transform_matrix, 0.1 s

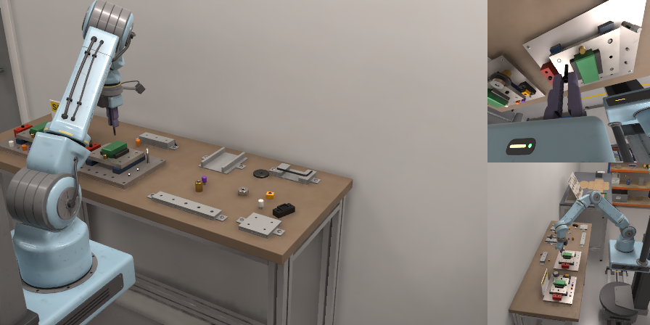R 554 263 121, 0 0 -100, -19 -98 0, 8. Base. Camera -611 -850 743, 78 45 -43, 50 -87 0
matrix: 0.981 -0.192 0.003 0.554 -0.192 -0.981 -0.003 0.263 0.003 0.003 -1.000 0.121; gripper: 0.008
base: 0.000 0.000 0.000

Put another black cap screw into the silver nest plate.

matrix: 0.999 -0.054 0.001 0.536 -0.054 -0.999 0.005 0.282 0.001 -0.006 -1.000 0.115; gripper: 0.000
